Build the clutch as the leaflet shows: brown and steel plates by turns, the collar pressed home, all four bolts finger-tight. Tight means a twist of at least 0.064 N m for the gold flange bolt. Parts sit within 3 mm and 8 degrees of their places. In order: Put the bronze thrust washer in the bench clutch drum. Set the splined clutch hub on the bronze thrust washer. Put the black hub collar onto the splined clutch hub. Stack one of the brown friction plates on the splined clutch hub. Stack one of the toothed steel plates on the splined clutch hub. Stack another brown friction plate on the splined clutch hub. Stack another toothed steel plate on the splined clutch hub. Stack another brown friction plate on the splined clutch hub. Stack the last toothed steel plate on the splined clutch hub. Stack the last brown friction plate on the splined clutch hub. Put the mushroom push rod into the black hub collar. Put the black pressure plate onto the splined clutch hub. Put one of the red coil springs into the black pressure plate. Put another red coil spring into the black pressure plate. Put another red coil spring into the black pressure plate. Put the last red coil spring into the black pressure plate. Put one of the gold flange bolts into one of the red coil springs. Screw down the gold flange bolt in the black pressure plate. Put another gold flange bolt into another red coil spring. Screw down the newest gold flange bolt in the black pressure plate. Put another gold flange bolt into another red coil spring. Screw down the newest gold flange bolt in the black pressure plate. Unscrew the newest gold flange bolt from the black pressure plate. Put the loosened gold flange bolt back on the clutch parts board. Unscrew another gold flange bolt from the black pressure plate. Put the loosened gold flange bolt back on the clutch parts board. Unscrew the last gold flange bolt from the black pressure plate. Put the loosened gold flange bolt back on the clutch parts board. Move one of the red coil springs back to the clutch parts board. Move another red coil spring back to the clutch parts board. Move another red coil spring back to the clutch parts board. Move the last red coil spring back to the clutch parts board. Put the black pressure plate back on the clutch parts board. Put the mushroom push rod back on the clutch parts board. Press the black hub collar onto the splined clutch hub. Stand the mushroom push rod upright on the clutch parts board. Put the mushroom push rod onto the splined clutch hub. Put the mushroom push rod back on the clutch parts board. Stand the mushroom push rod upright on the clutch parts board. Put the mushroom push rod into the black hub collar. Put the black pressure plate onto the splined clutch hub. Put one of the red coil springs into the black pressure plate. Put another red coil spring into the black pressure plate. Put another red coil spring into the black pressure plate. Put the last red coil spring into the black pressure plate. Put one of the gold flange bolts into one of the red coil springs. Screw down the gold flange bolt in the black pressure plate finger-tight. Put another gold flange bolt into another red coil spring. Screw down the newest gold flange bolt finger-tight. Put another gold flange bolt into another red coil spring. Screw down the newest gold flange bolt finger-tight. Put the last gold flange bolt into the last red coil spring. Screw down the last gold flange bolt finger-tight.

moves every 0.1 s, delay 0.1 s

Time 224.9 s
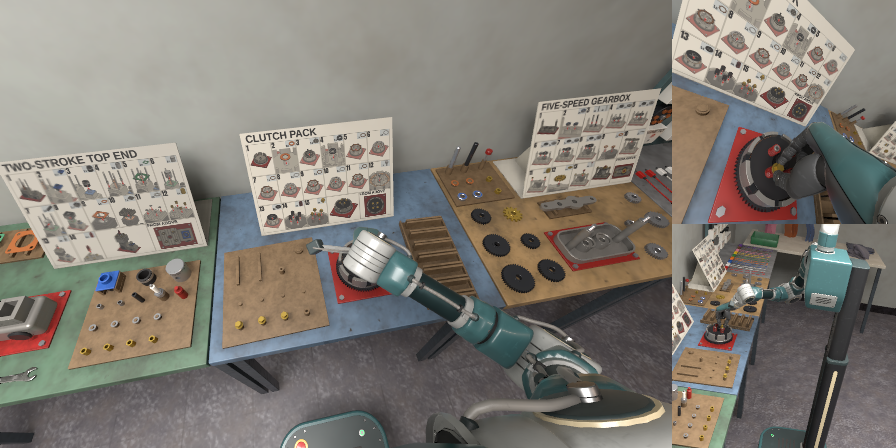C553 R518655339499600500536501593001t514535624i516557626m507545563r490542556l478542551e574625270 E489553

R498499498500512499500
hold
hold
R499498499500497499500t502508498i501491497r500501500
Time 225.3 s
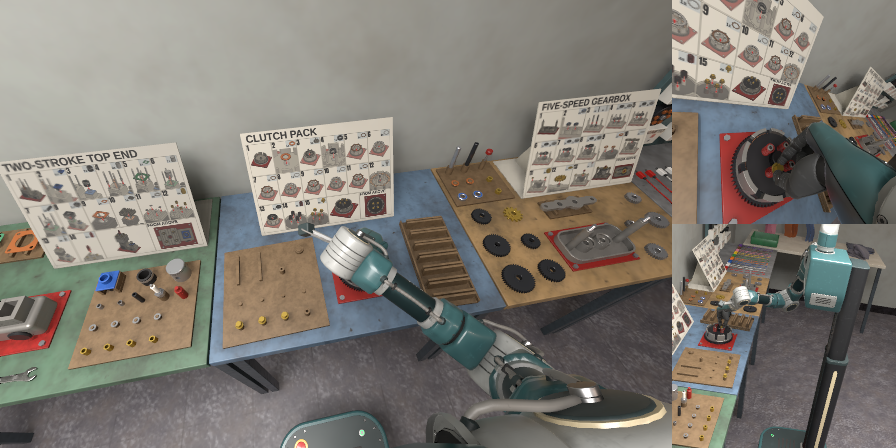C553 R518655338500600500552500585001t515535624i516557626m507545563r490542556l478542551e571627270 E489553

R499498499500491499500t501503499i501497499
R499498499500473500500t500499500i500501500r500499500
R499498499500454500500t500499500i500501500r500499500e551472500
R500498499500445500500t500498500i500501500
